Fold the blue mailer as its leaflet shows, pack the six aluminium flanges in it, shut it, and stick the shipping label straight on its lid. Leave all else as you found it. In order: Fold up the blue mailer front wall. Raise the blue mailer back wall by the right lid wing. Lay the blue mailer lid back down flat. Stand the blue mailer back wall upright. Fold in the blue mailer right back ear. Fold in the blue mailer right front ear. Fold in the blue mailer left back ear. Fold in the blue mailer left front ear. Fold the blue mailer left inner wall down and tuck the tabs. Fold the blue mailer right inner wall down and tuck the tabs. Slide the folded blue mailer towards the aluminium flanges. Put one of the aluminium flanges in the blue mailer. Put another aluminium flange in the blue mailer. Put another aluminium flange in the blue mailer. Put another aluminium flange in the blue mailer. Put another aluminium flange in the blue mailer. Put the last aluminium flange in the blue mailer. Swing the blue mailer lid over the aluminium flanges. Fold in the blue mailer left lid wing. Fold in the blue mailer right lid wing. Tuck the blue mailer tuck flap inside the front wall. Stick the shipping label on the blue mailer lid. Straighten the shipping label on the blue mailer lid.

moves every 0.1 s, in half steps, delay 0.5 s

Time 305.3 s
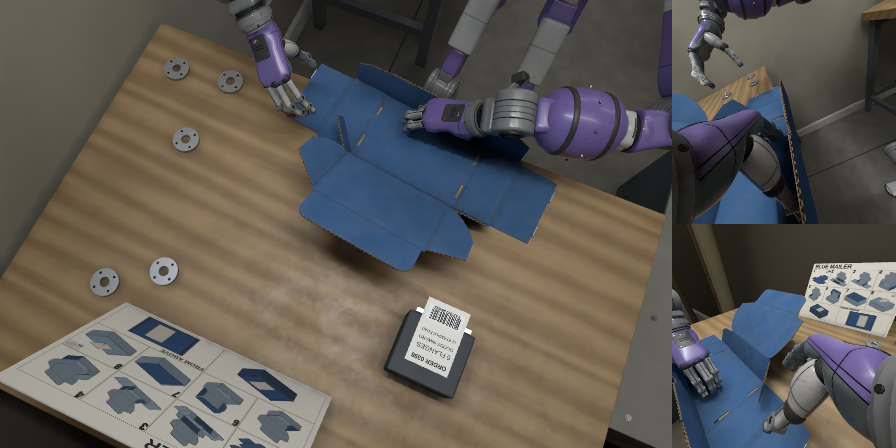C572 R492714386557582498495501400080t515500625i521594626m504594626r488595622e489691478 L556741378505599513594500466096t515512623i521394624m504394625r487393622e649700357

L510500518
L512500526
L514500532
L514500532
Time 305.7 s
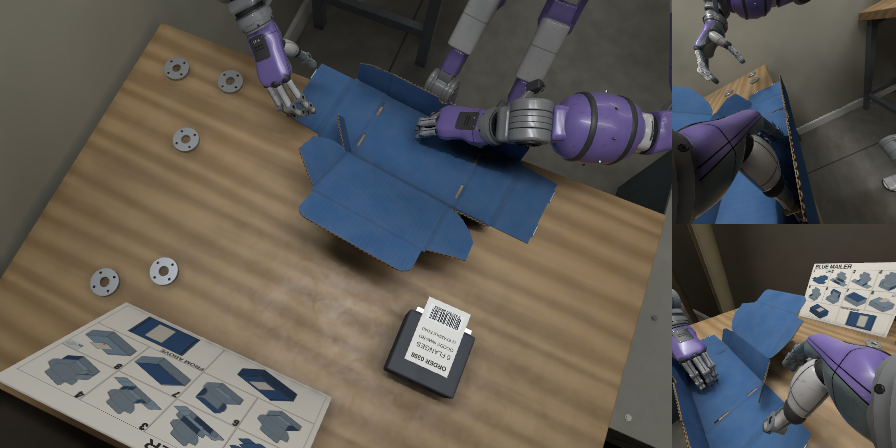C572 R492714386557582498495501400080t515500625i521594626m504594626r488595622e489691478 L562741374505599513594500466096t515512623i521394624m504394625r487393622e655699357

L510500530
L508500522
L504500512
L502500504
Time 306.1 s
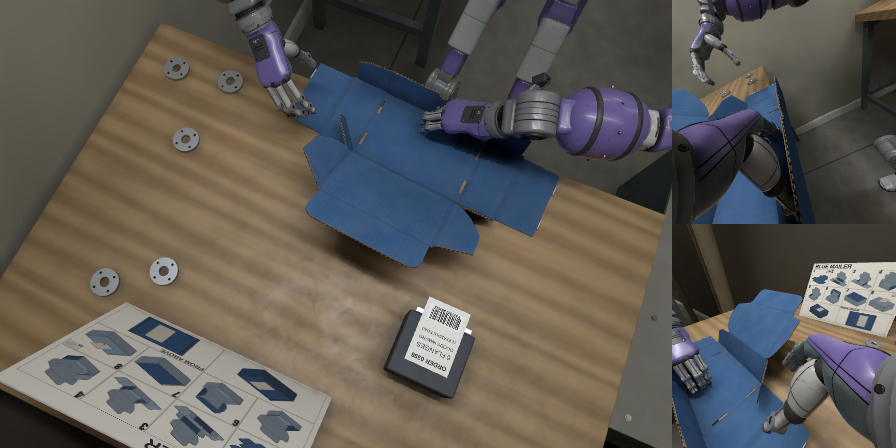C572 R492714386557582498495501400080t515500625i521594626m504594626r488595622e489691478 L565741378505599513594500466096t515512623i521394624m504394625r487393622e657699358

hold
hold
hold
R506510498502506498500 L496498496496500502500
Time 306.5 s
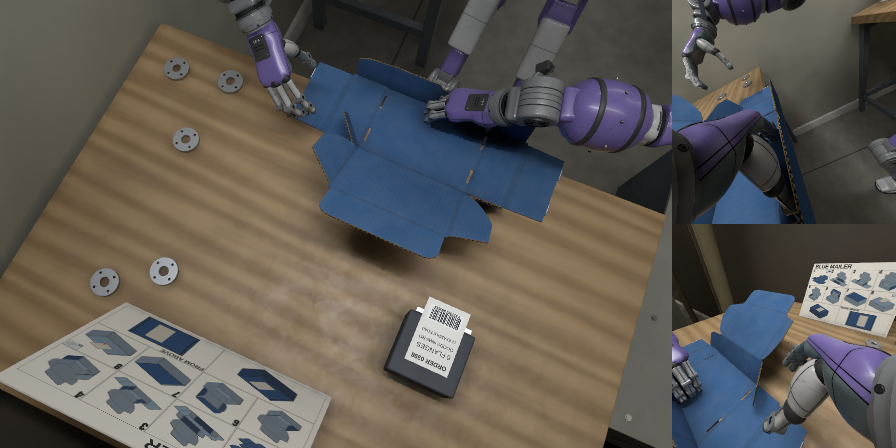C572 R492714386557582498495501400080t515500625i521594626m504594626r488595622e489691478 L567741383505599513594500466096t515512623i521394624m504394625r487393622e660700359

R512522498502510498500 L490498494492500504500
R520532496504516496500 L486498492488500504500
R528538494504522494500 L482498490486498506500
R532540486504526496500 L480500488484498506500
R536538478506526500500 L478500486484500508500
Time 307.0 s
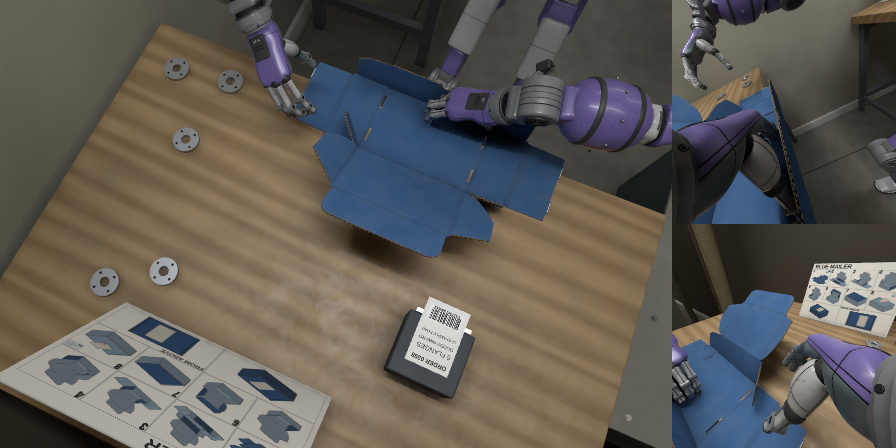C572 R492715386557582497493501400080t515500625i521594626m504594626r488595622e490691479 L567741383505599512594500466096t515512623i521394624m504394625r487393622e660700359

R538536468506524502500 L478498486484500508500
R538532456506524502500 L480498486484498506500
R534528452504522502500 L482498490486498506500
R528520452504518502500 L484498492488500506500e492496496
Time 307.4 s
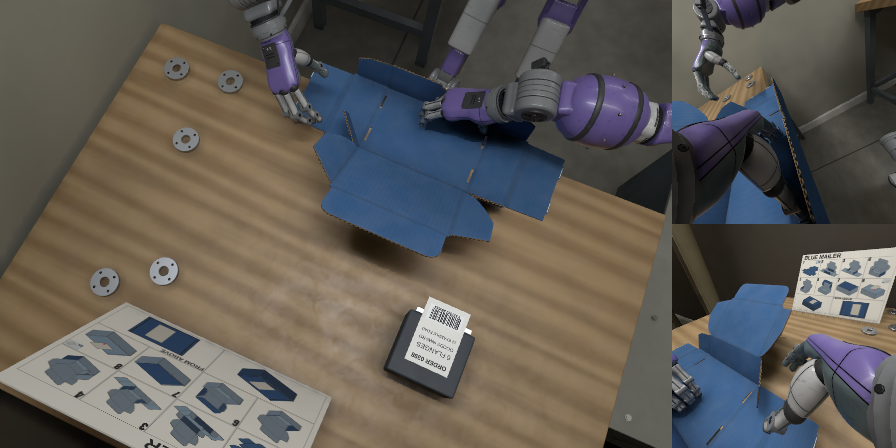C572 R497721384559580492481504402080t515500625i521594626m504594626r488595622e490692482 L564741381501600504594500466096t516512623i521394624m504394625r487393622e658700358

R520514460504514502500 L488500494490500504500
R514508470502510502500 L490500494492500504500
R508504484500506500500
hold
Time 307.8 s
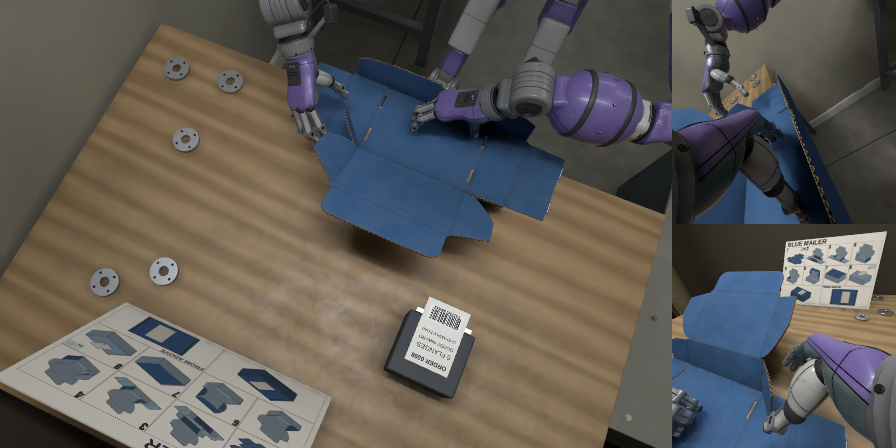C572 R505729375556582485462508408080t515500625i521594626m504594626r488595622e492697480 L558741377496600491594501467096t516512623i521394624m504394625r487393622e655701358

hold
hold
hold
hold
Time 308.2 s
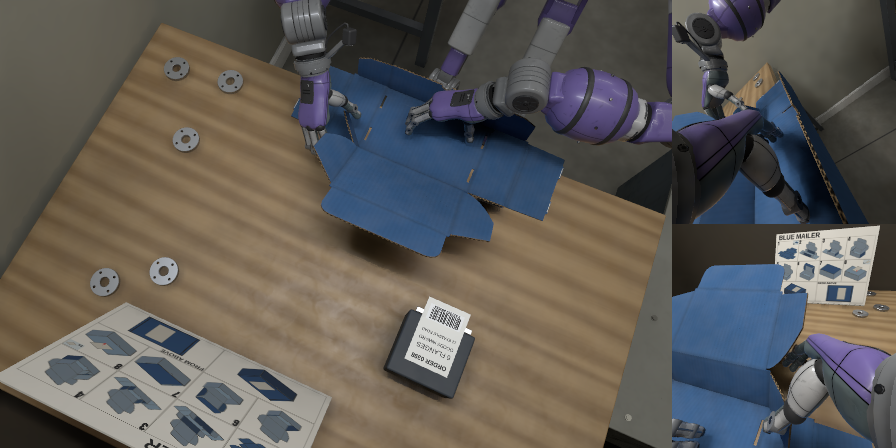C572 R508731369554582482455510411080t515500625i521594626m504594626r488595622e493699474 L556741376493599486594502467096t516512623i521394624m504394625r487393622e654700358

hold
R500500502
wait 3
L500502498
L500506498
L500508498
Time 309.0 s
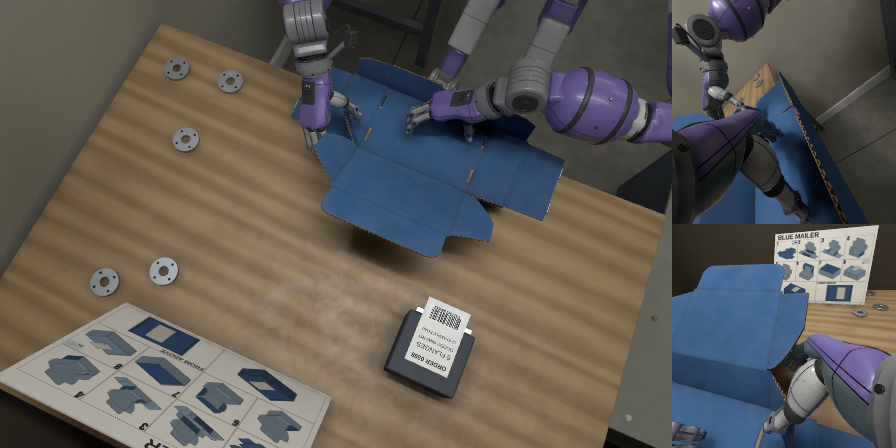C572 R509731369554582482455510411080t515500625i521594626m504594626r488595622e493700474 L556741376493599486594502467096t516512623i521394624m504394625r487393622e654700358

L500510500
L500508500
L498508502
L498508500
L500508500
L502510500t500499500
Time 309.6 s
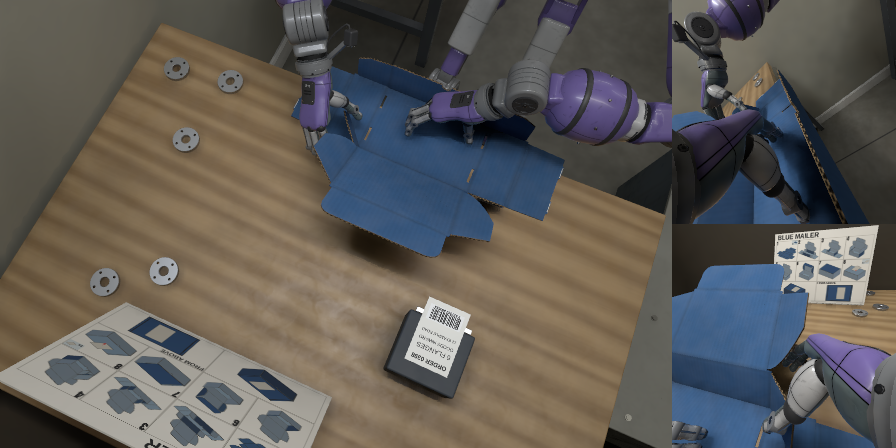C572 R509731369554582482455510411080t515500625i521594626m504594626r488595622e493700474 L556742376493599486594502467096t516512623i521394624m504394625r487393622e654701358

L500500500
Lt500499500
Lt501499500
Lt500499500
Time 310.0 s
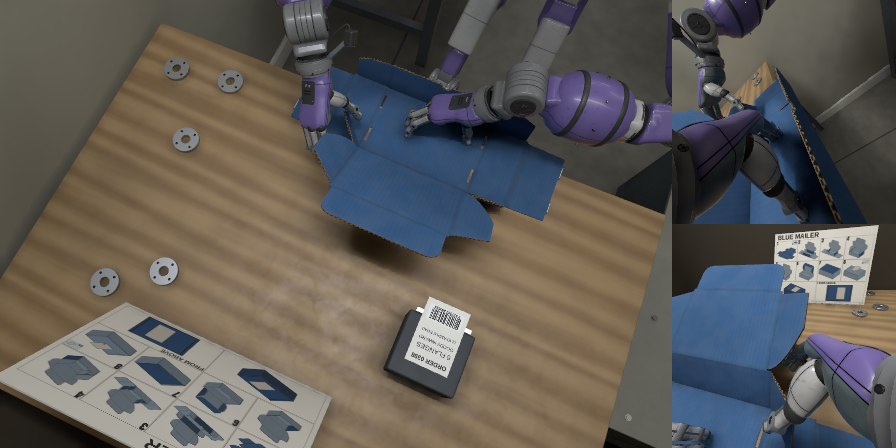C572 R509731369554582482455510411080t515500625i521594626m504594626r488595622e493700474 L556743376493599486594502467096t516513623i521394624m504394625r487393622e654702359

hold
hold
hold
hold
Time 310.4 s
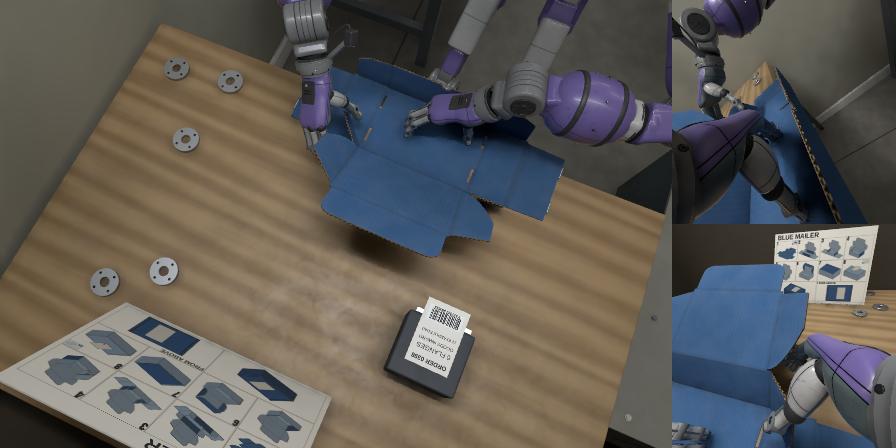C572 R509731369554582482455510411080t515500625i521594626m504594626r488595622e493700474 L556743376493599486594501467096t515512623i521394624m504393625r487393622e654702359

Lt500498500
hold
L500506500t500497500
L500512498t500496501
L500518498t500495501
L500522498
L500524496
Lm501500501
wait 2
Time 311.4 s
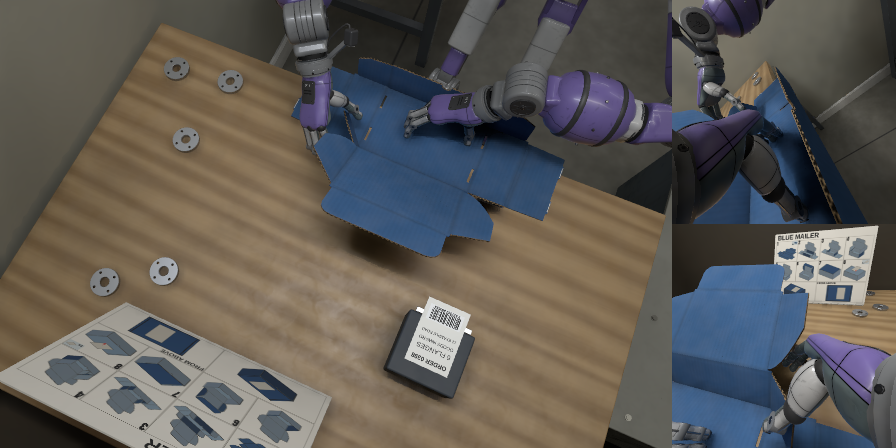C572 R509731369554582482455510411080t515500625i521594626m504594626r488595622e493700474 L556743376493599485594501467096t515512622i521394624m504394625r487393622e654702359

L502526496
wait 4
Lm500500502
hold
R496500498500500502500
R492500498498502504500 Lm500499501
R490500498496502506500
R486500498494502508500
R484498498494502512500
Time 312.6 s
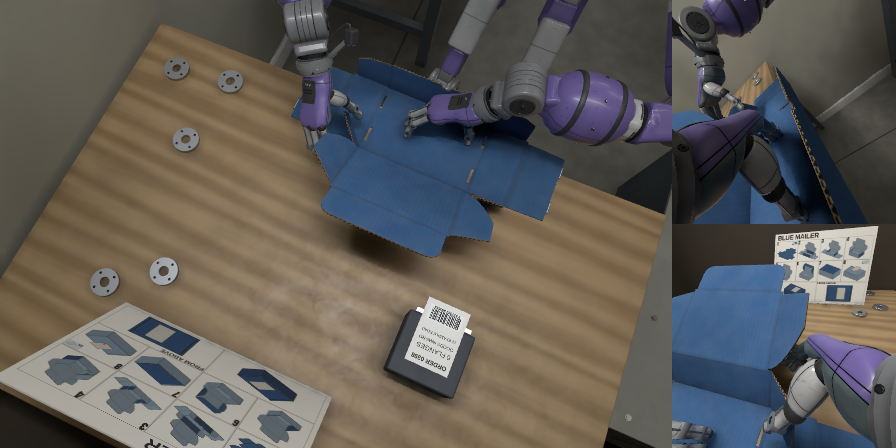C572 R509731369554582482455510411080t515500625i521594626m504594626r488595622e493700474 L556743376493599485594502467096t515512622i521394624m504394625r487393622e654702359

R482498500492504512500
R482500498492504512500 Lm500499500
R484502496494504512500
R486502496494504512500
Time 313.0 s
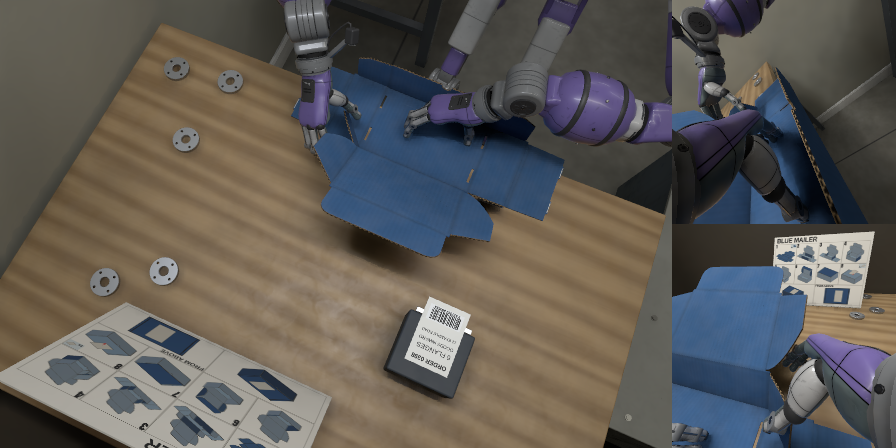C572 R508731369551583480454507411080t515500625i521594626m504594626r488595622e493699475 L556743376492599485594502467096t515512622i521394624m504394626r487393622e654702359

R488500496492504512500
R488500494492504512500 Lm500499501
R490502492494504512500
R492502492496500508500
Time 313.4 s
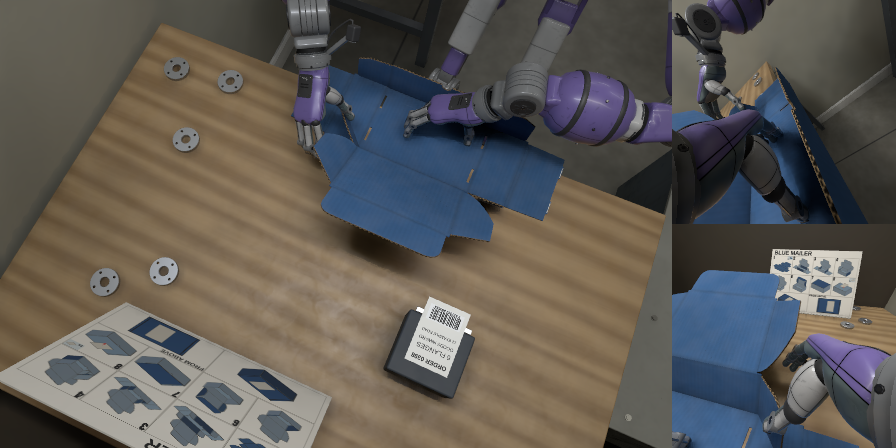C572 R504730369544586474452498412080t515500625i521594626m504594626r488595622e493699477 L556743376492599485594502467096t515512622i521394624m504394626r487393622e654702359

R492504492500494500500
R492506490504490494500 Lm500498500
R492506488504488492500
R494506490504488492500
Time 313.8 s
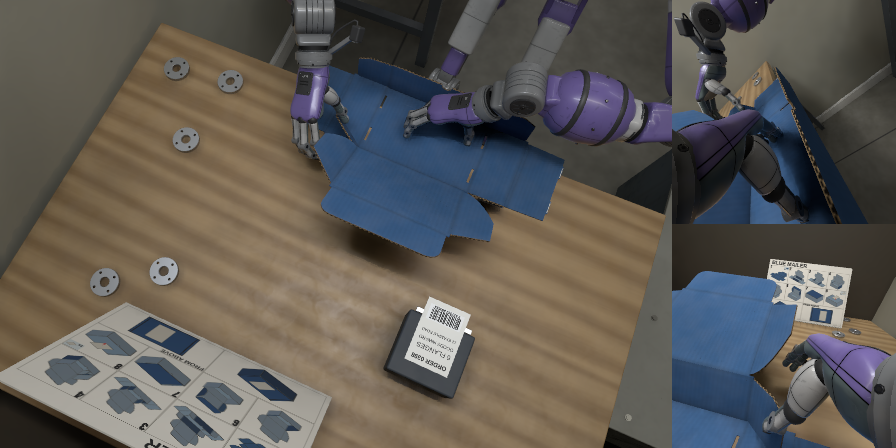C572 R501730368534588467449488415080t515499625i521594626m504594626r488595622e493700479 L556743376493599485594502467096t515512622i521394624m504394625r487393622e654702359

R494508490504488492500
R492510488504490492500
R490508488504490492500t500501500
R492510488504488492500
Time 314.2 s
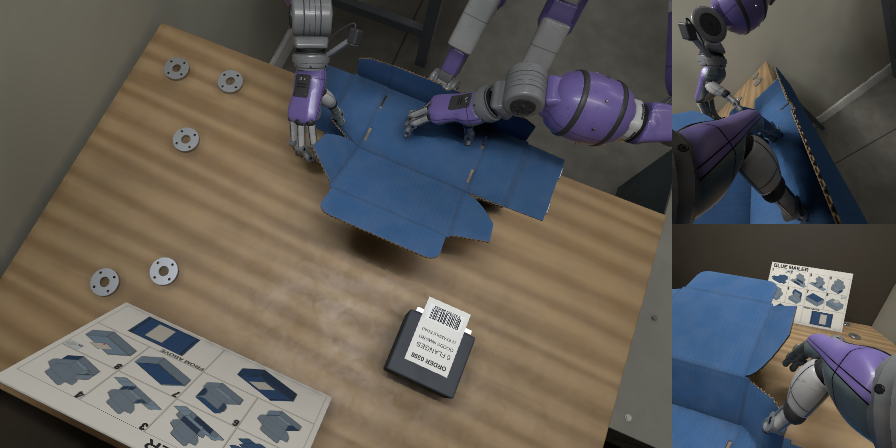C572 R500730367534588468453487413080t515499624i521594626m504594626r488595622e493699478 L556743376493599485594502467096t515512622i521394624m504394625r487393622e654702359

R492512486504488494500 Lm500498501
R492514484506488494500t499501500
R492512484506488492500
R492514482504490492500
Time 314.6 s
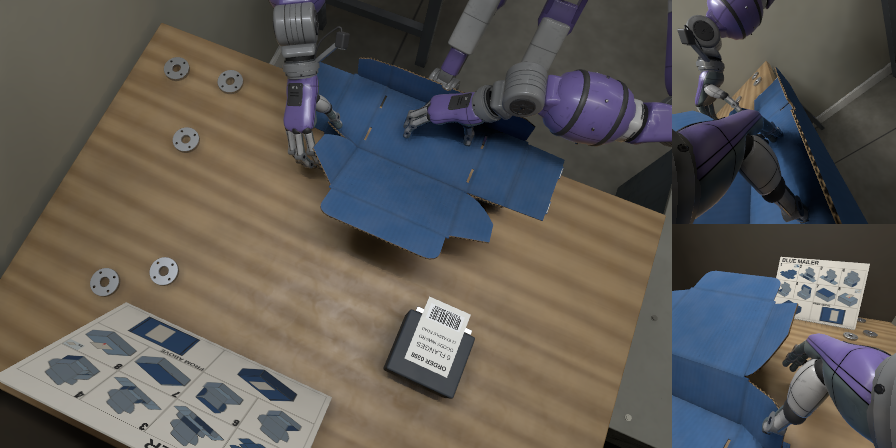C572 R499732365542587474460492409080t515499624i521594626m504594626r488595622e493699474 L556743376493599485594502467096t515512622i521394624m504394625r487393622e653702359

R490516480500494492500 Li500501500
R490518478498496490500
R490518474498498492500
R490518474498500494500
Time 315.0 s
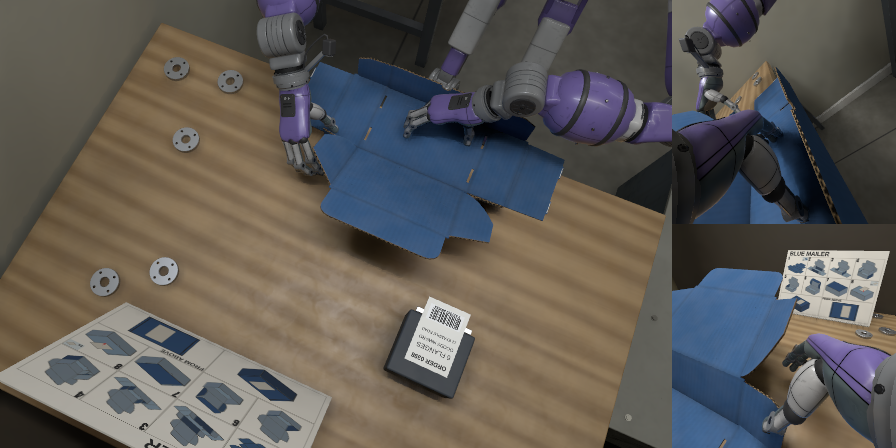C572 R498734363548585481468497405080t515499624i521594626m504594626r488595622e494700468 L556743376493599485594502467096t515512622i521394624m504394625r487393622e654702359

R490516478498500496500t498503500 Li501500500
R492512486498500496500t498504500 Lm502498500
R496506492 L502528498
Rt498506501
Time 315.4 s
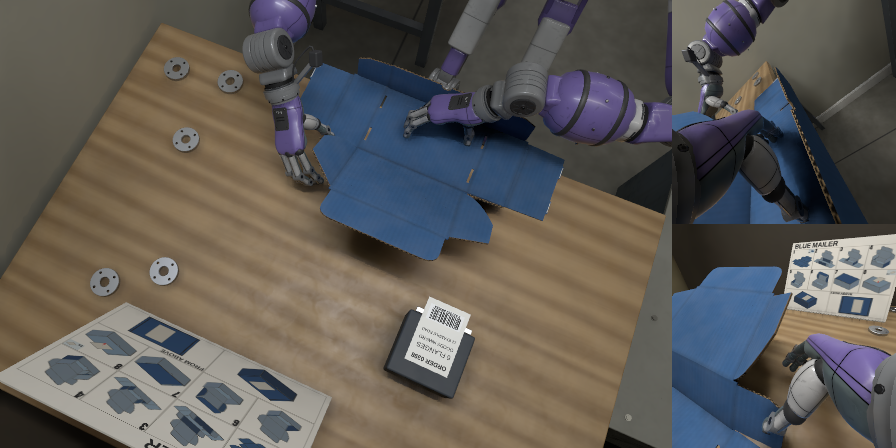C572 R497736359555582485473500404081t516498624i521594626m504594626r488595622e496702461 L556743376493599485594502467096t515512622i521395624m504394625r487393622e654702359

Rt498507501
Rt497508501 Lm503498501
hold
Rt497509501 Li500502500
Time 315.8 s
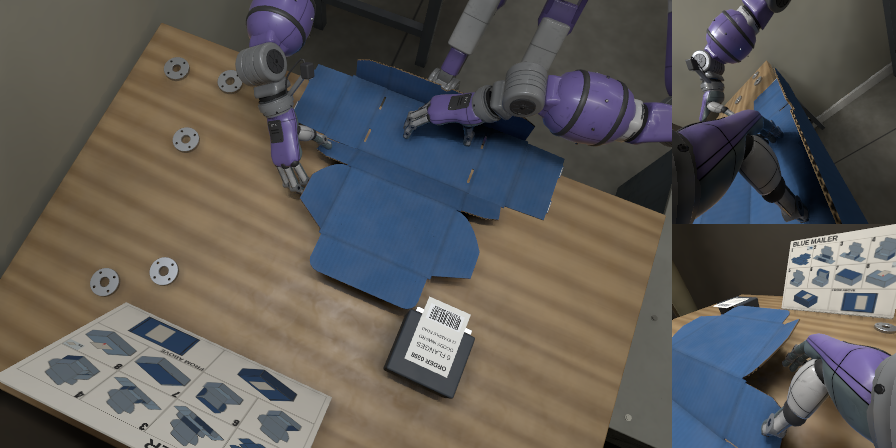C572 R495739355559579484474500403084t516496624i521594626m504594626r488595622e498703456 L556743376493599485594502467096t515512622i521395624m503394625r487393622e653702359

Rt497510501 Li499503500
Lt499495501i499505501m503498500
Rt497511501
Rt497512501 Li500499501
hold
Rt497512501 Lm503499500
Rt497513501 Li501499499
R498502500500500500500 Li501498499
R502500510502500498500t497514501 Lm502500500
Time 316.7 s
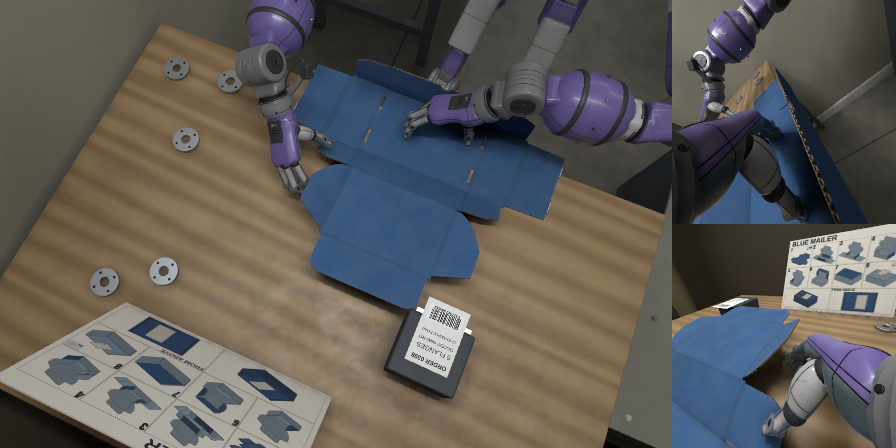C572 R496739355559579484474500403083t515496624i521594626m504594626r488595622e498703455 L556743376493599485595502468096t515512622i521397624m503394625r487393622e653702359

R508496520506502494500e490492524 Li501496498m502501500
R512492530508502488500 Li501495498m502501501
R518490534510500486500t499502500 Li501494498
R522492534512498486500t502492500
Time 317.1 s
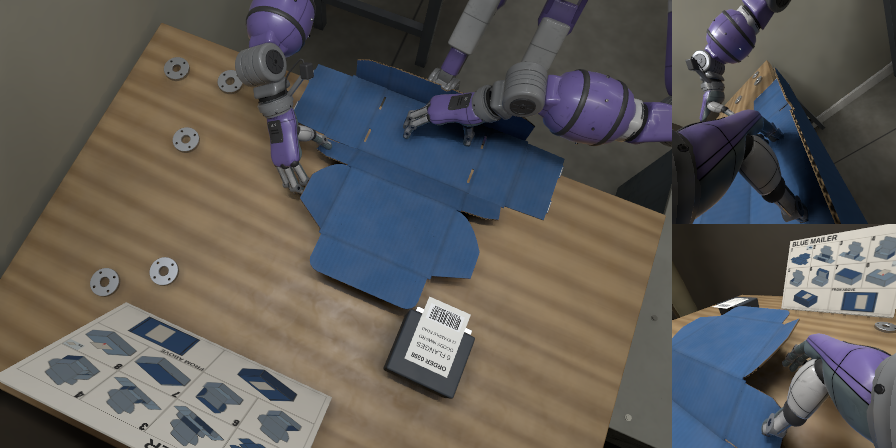C572 R496739355559579485474501403082t515497624i521594626m504594626r488595622e498703455 L556743376493599485595502468096t515512622i521397625m504392625r487393622e653702359

R522490528512500486500t502490500 Li501494498m501502501
R520492522512500486500 Li501495498
R522492516512500486500
R526494512512498484500 Li500501500
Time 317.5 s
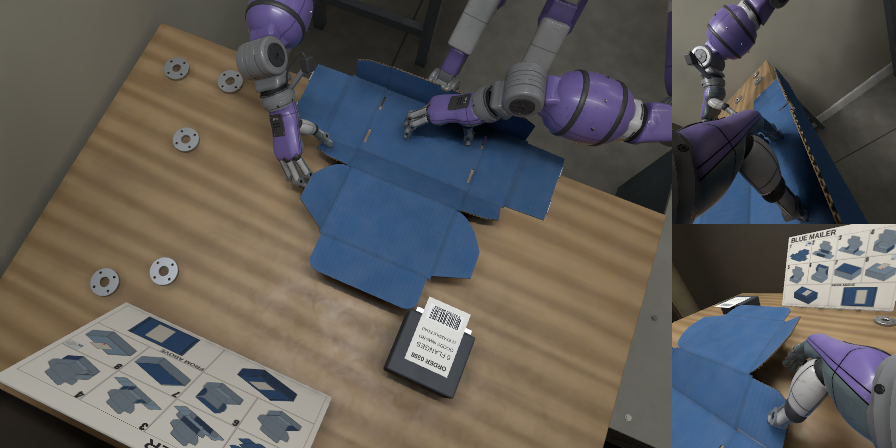C572 R498737361563576488473507404069t513510625i521594626m504594626r488595622e496701461 L556743376493599485595502467096t515512622i521398625m505393625r487393622e653702359

R528496508512498484500 Li499502501
R532496506512500486500 Lm501502501
R532496504512500488500t501499500
R530500502510500488500 Lm501502501
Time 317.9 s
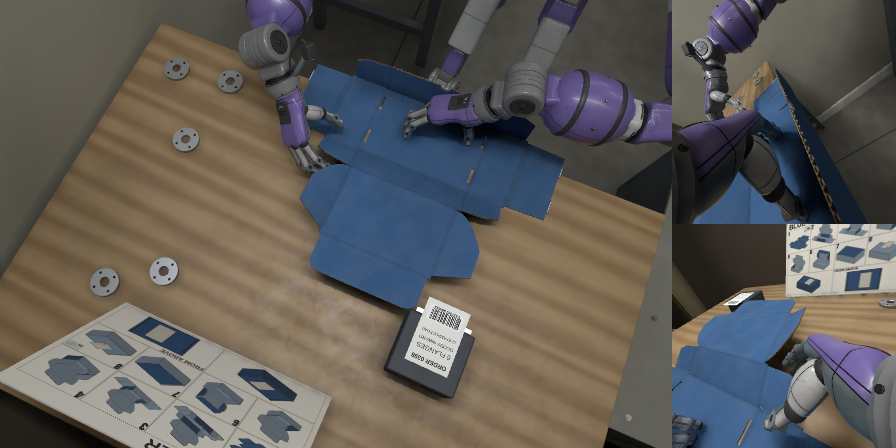C572 R503734367570571494475517405079t514501625i521594626m504594626r488595622e495701465 L556743376493599485595502467096t515512622i522392623m504393625r487393622e653702359

R524500498508500490500 Lm501503501
R518502496506500492500i501499500
R510500496
hold
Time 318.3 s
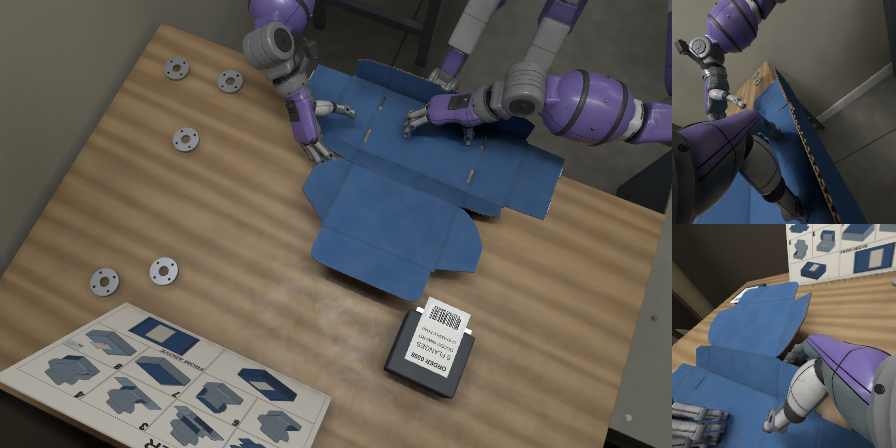C572 R509733369577564499477527406079t514500625i521595625m504594626r488595622e495701465 L556744376493599485594502467096t515513622i521394624m504393625r487393622e653702359

Ri500499500
hold
hold
Ri500499500
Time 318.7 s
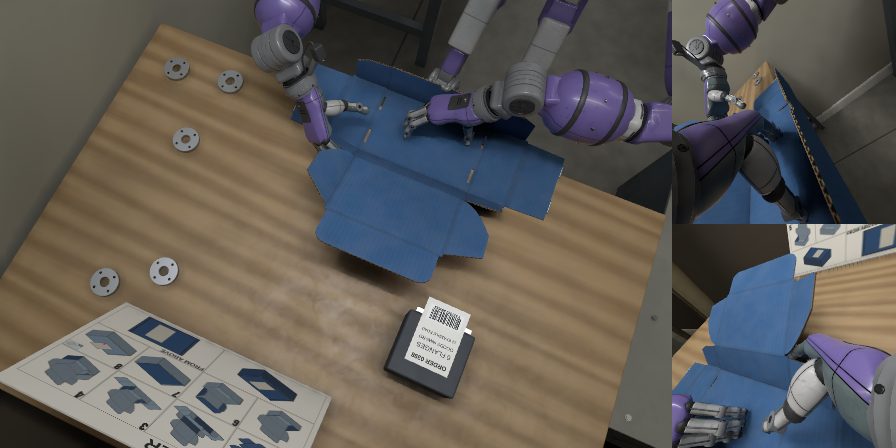C572 R515732370581558503479534408080t515499625i521595625m504594626r488595622e495701464 L556744376493599485594502467096t515513622i521394624m504393625r487393622e653702359

Lm502504502
R498504496 Lt500494502i500501501
Ri501498500
Ri500499500
hold
Lt500494501
hold
Ri500500501 Li501499500
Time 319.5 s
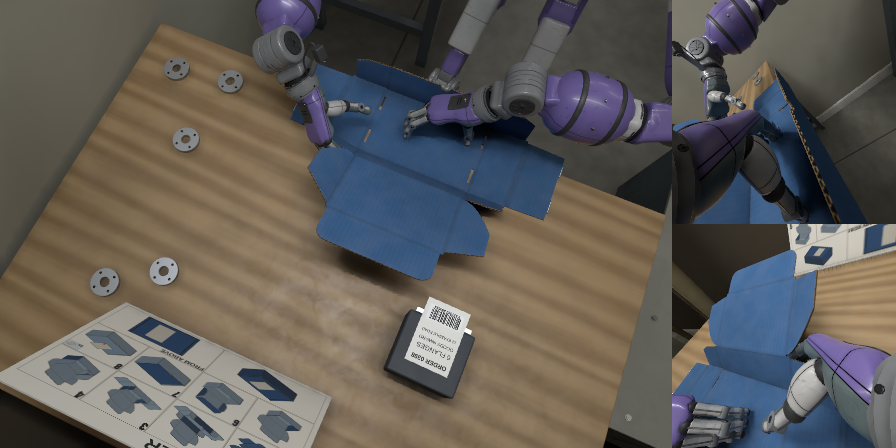C572 R515732370581558503479534408080t515499625i521594625m504594626r488595622e495702463 L556743376493599485594502467096t515513622i521394624m504393625r487393622e653702359

hold
Lt500495501i500498500m501503501
hold
hold
Ri500499500
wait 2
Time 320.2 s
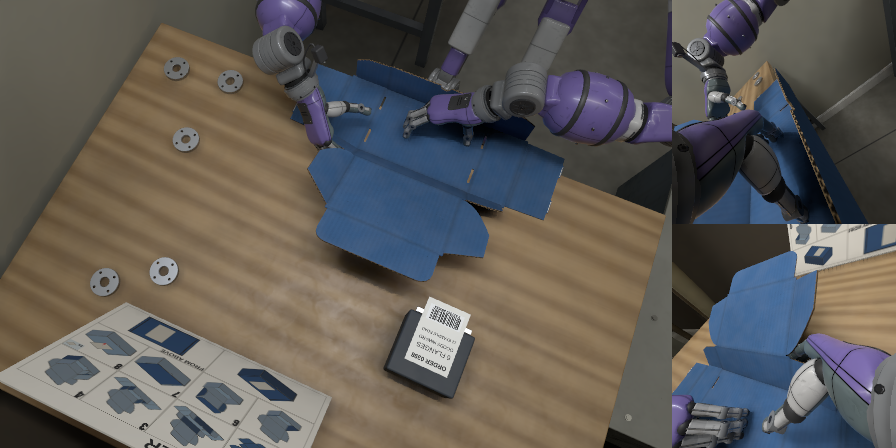C572 R515732369581558503479534408080t515499625i521595626m504594626r488595622e495702463 L556743376492599485594502467096t515513622i521394624m504393626r487393622e654702359

hold
hold
hold
Ri500499499 Lm501504501
hold
hold
hold
Lm501504501
Li501498499
hold
Ri500500501
hold
Li500497499
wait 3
Ri501499500
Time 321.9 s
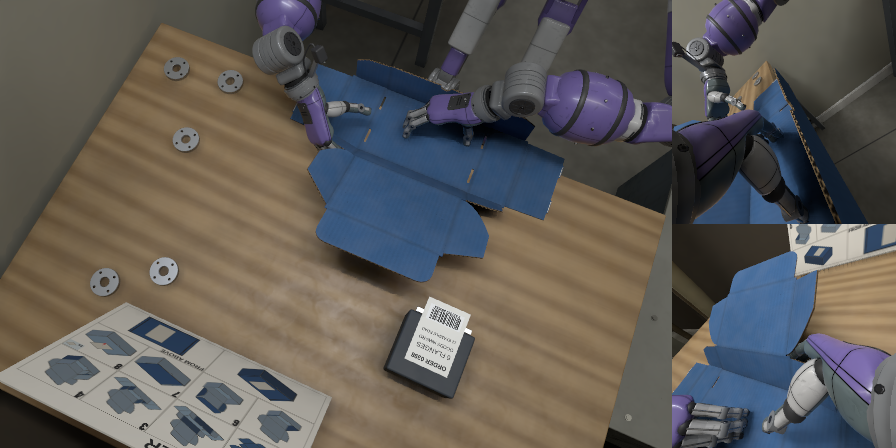C572 R515732369581558503479534408080t515499625i521594625m504594626r488595622e495702463 L555744376493599485594502467096t515513622i521395625m504394625r487393622e653702359

hold
hold
Ri500499500
Li500501500
Lm502504502
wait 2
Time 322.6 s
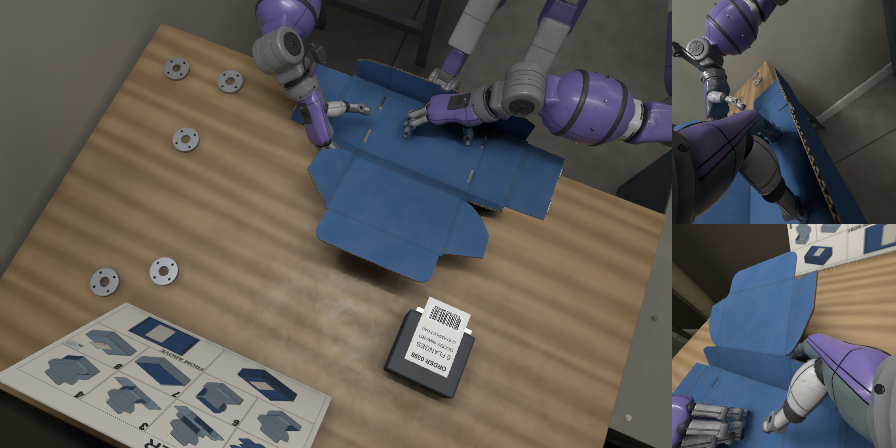C572 R515732369581558503479534408080t515499625i522594625m504594626r488595622e495702463 L556744376493599485594502467096t515513622i521393624m504394625r487393622e653702359

hold
Ri499500500
Li500497499
Lm501504501
Li500497499
Li500497499
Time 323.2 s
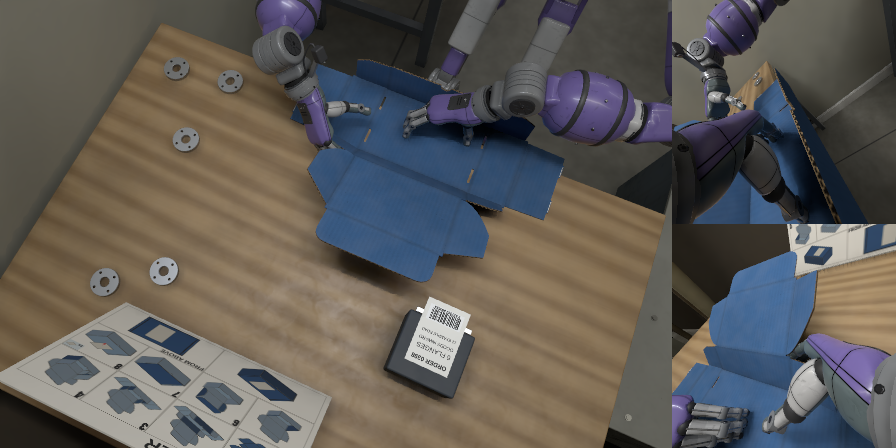C572 R515732369581558503479534408080t515499625i521594625m504594626r488595622e495702463 L555743376492599485594502467096t515513622i521396625m504394625r487393622e653702359

hold
Ri501499500
Li500501501
hold
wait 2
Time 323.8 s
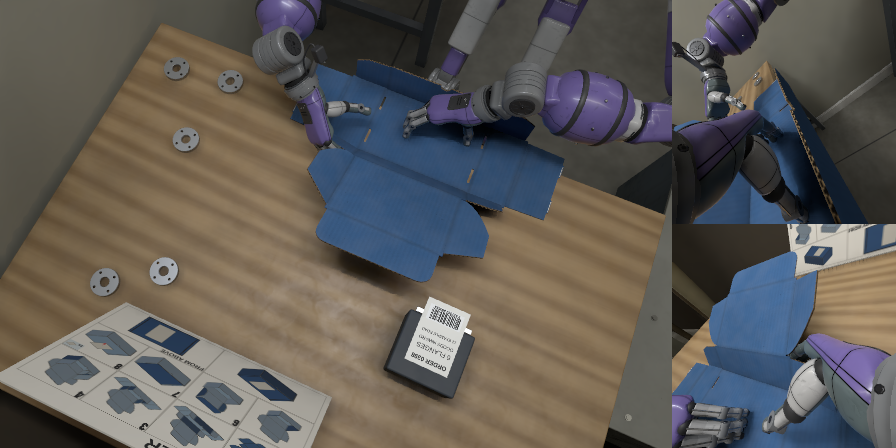C572 R515732369581558503479534408080t515499625i520594625m504594626r488595622e495702463 L555744376493599485594502467096t515513622i521394624m504394625r487393622e653702359

hold
hold
Ri500500501
hold
hold
hold
Ri500499500
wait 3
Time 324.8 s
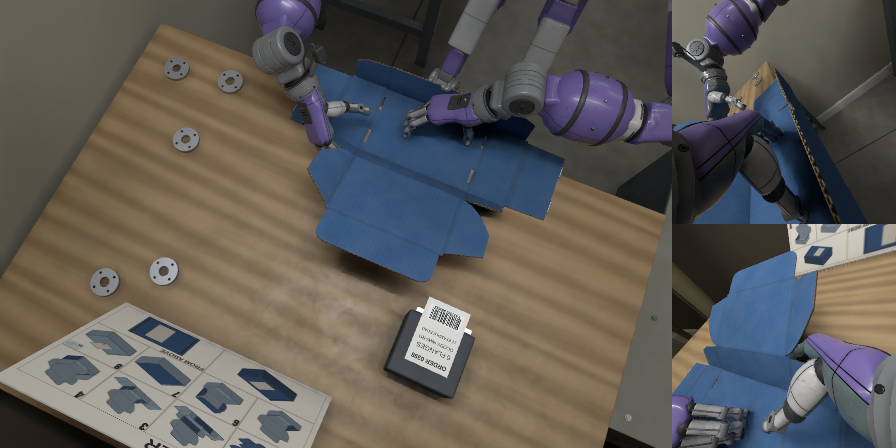C572 R515732369581558503479534408080t515499625i521595626m504594626r488595622e495702463 L555744376493599485594502467096t515513622i521394624m504394625r487393622e653702359

Ri499499499
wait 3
Ri501500501
hold
hold
Ri500499500
hold
hold
Lm501505502
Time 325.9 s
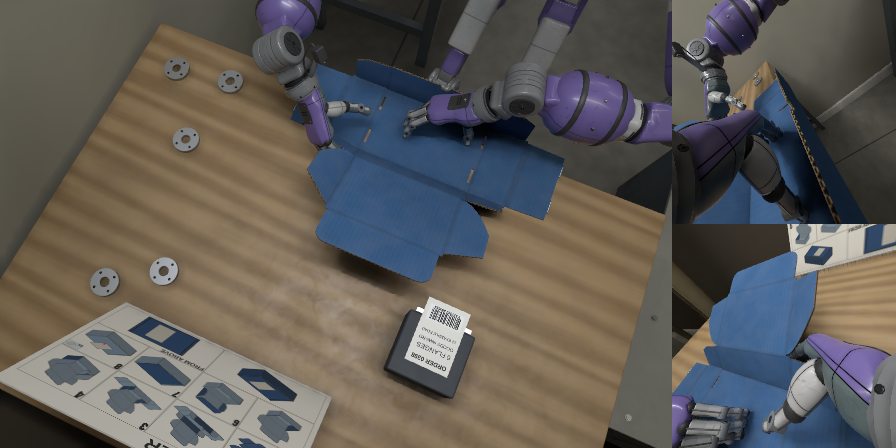C572 R515732369581558503479534408080t515499625i521595625m504594626r488595622e495702463 L555744376493599485594502467096t515513622i521394624m504394625r487393622e653702359

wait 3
L504528496
L504532496
hold
hold
L504534496
hold
hold
Lm501504502
hold
hold
Lm501503501
R500500498498498500500i501499500
R500500500496498500500
R500500504492498500500
R500500506490498502500
R502498506488496502500i500499500
R502498506488496502500
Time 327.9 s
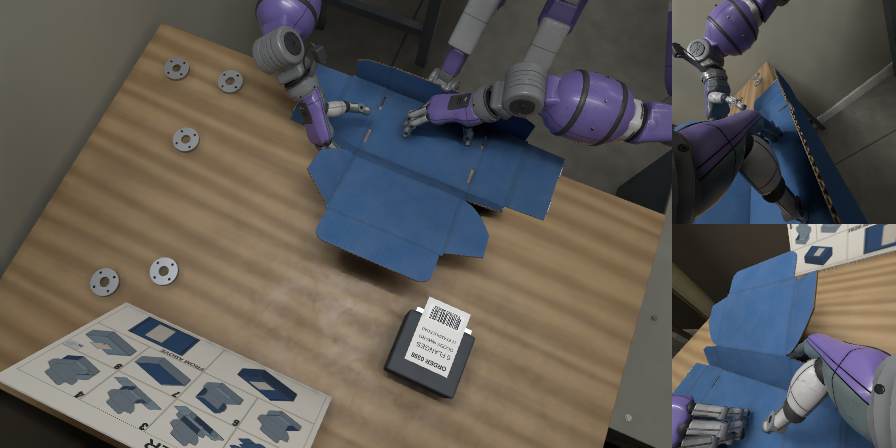C572 R515732370581558503479534408080t515499625i521594625m504594626r488595622e495702463 L555744376492599485594502467096t515513622i521394624m504394625r487393622e653702359

R502500506488496502500
R500502506488496502500i500498500
R500500506488496502500
R502500506488496502500
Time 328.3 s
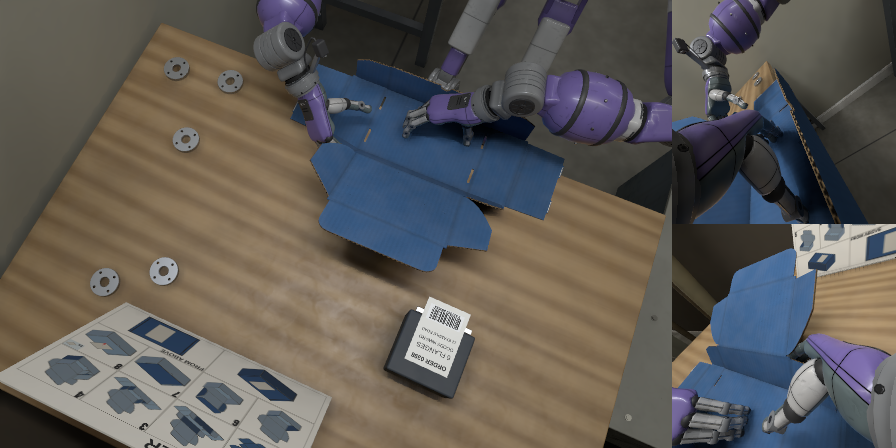C572 R516732371581559501480528406080t515499625i522595625m504594626r488595622e495702466 L555744376492599485594502467096t515513622i521394624m504394625r487393622e653702359

R502502506488496502500i500497501
R502502508488496502500e498500518 Lm502502502
R502502508490496502500
R502504508490496502500i501496501
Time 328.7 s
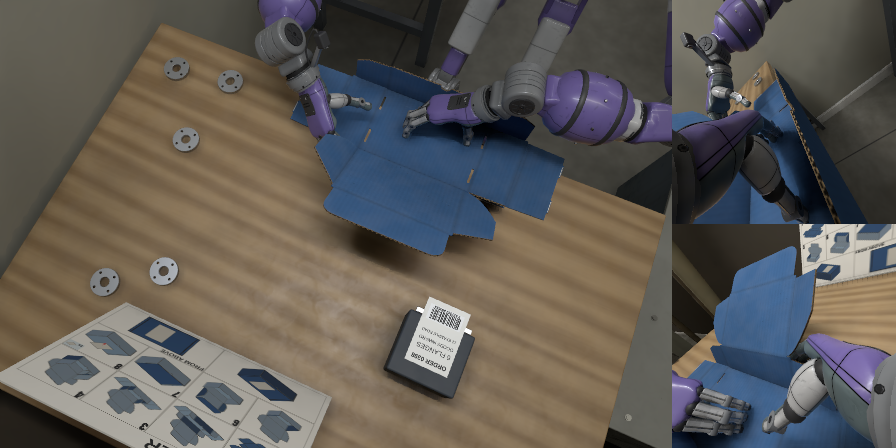C572 R516732372580560498483519403080t515499625i521595625m504594626r488595622e496703469 L555744376492599485594502467096t515513622i521394624m504394625r487393622e653702359

R502506506488496502500
R502506506488496504500
R500506506490496502500i501496500 Lm501502501
R500506506492496502500
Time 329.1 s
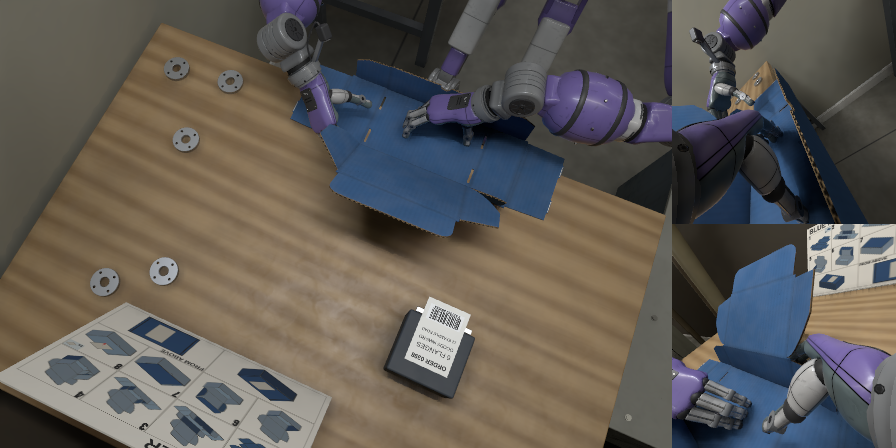C572 R517732374579562495485510402080t515499625i520596625m504594626r488595622e496704473 L555744376492599485594502467096t515513622i521394624m504394625r487393622e653702359

R500504502494498502500i501496500
R500504502496498500500
R500504500i500495501
hold
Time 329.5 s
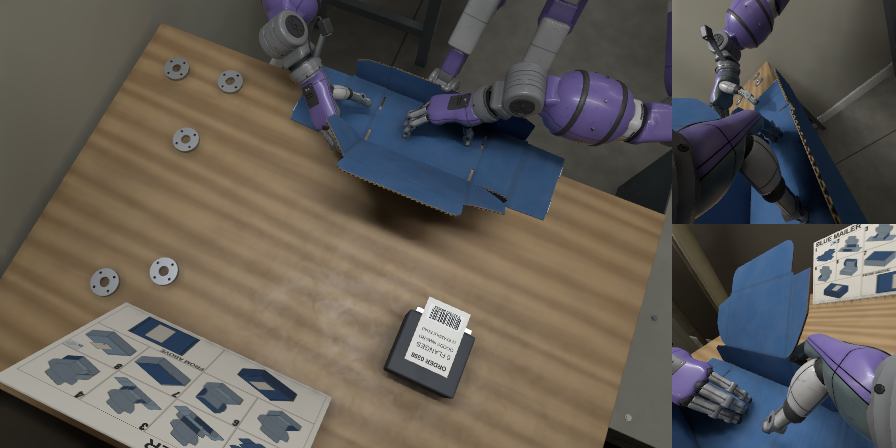C572 R517732376577563491488501401080t515499625i521595625m504594626r488595622e496706477 L555743376492599485594502467096t515513622i521394624m504394625r487393622e653702359

hold
hold
hold
Lm501501502
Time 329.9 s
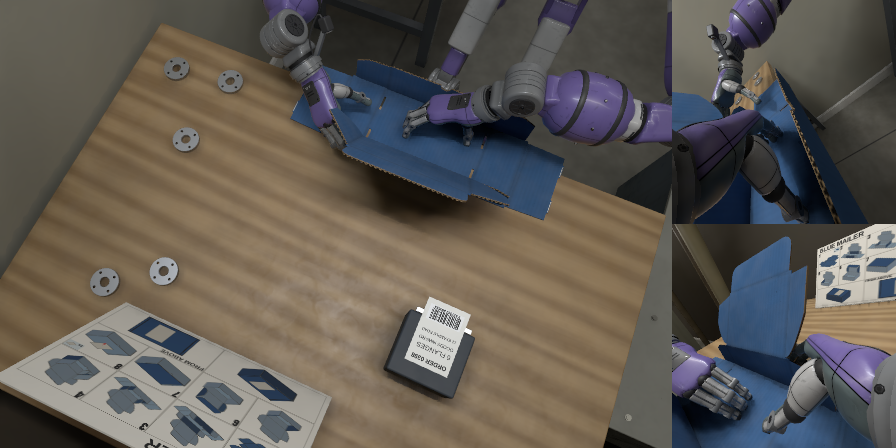C572 R517733377577563490489497401080t515499625i522595625m504594626r488595622e497706478 L555744376492599485594502467096t515513622i521394624m504394625r487393622e653702359

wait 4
Lm500501501
hold
hold
hold
Lm501501501
hold
Ri499495501
hold
Ri499495500 Lm501500501
hold
Ri500496500
hold
Lm501500500
hold
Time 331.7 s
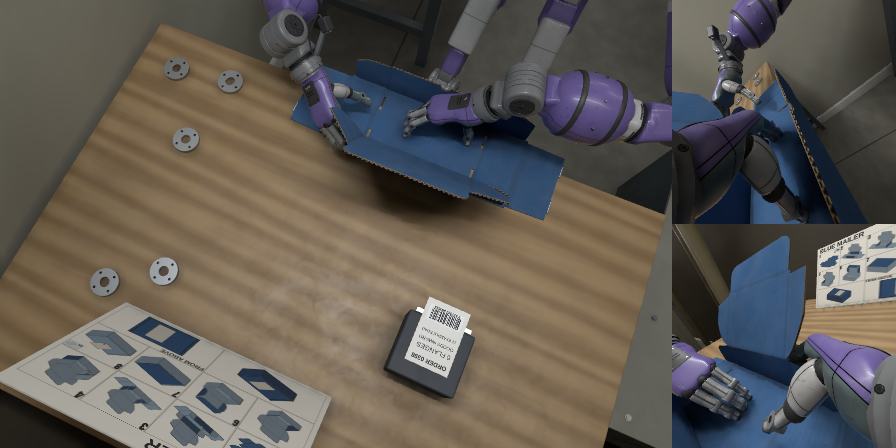C572 R517733377577563490489497401080t515499625i521594626m504594626r488595622e497706478 L555744376492599485594502467096t515513622i521394624m504394625r487393622e653702359

Lt501495501
Ri501496501
hold
Li500501501
Lm501501502
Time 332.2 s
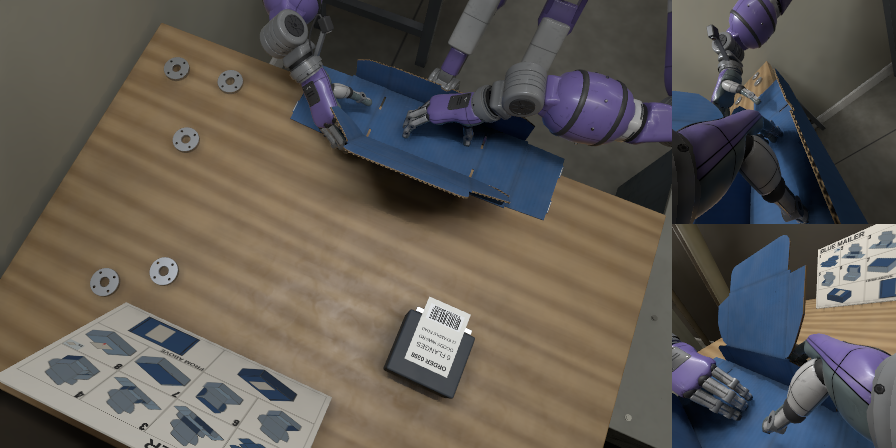C572 R517733377577563490489497401080t515499625i521594625m504594626r488595622e497706478 L555744376493599485594502467096t515513622i521394624m504394625r487393622e653702359

hold
R500504502494498504500
R500506504490496506500i500497500
R500508506488496506500
R502510506486496506500
R502508508486496506500
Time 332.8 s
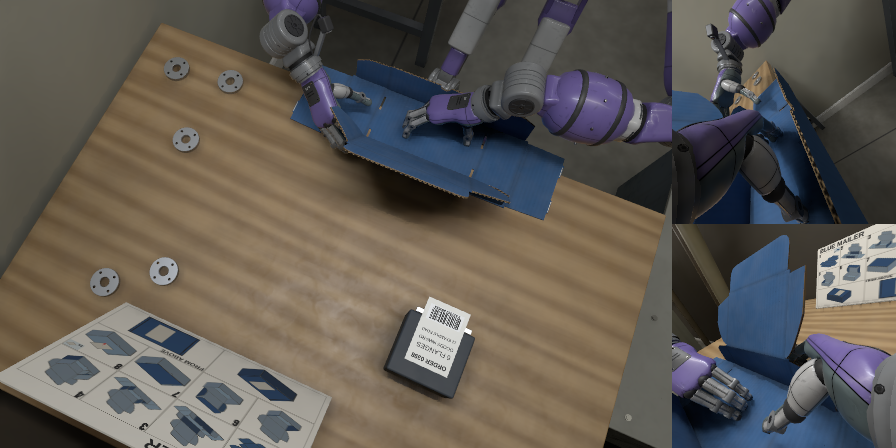C572 R517733377577563490489497401080t515499625i521594626m504594626r488595622e497706478 L555744376493599485594502467096t515513622i521394624m504393624r487393622e653702359

R502508508486496504500i499495501
R502508508488496504500
R502508506488496506500
R500510506488496508500i500493501
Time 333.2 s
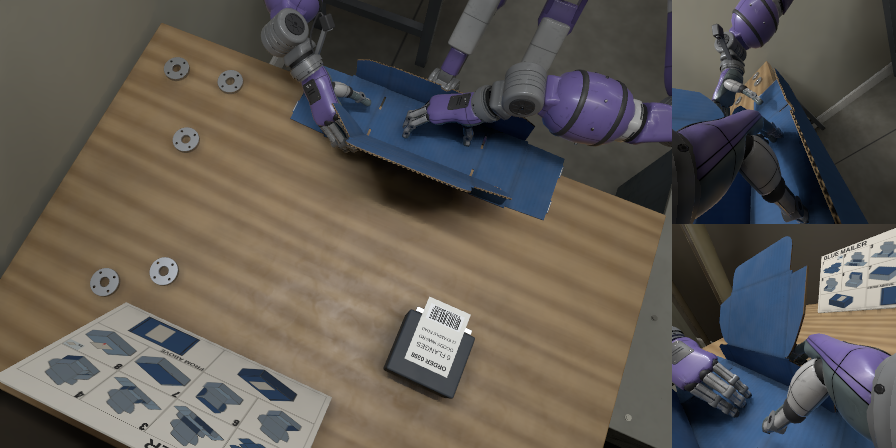C572 R517734378575565486492489401080t515499625i521595625m504594626r488595622e498708480 L555744376492599485594502467096t515513622i521395624m504394625r487393622e653702359

R502510506488496508500 Li501499500
R502510508490494510500 Lt501495501
R502510508492494510500i500492501
R502510510494494512500i500490501
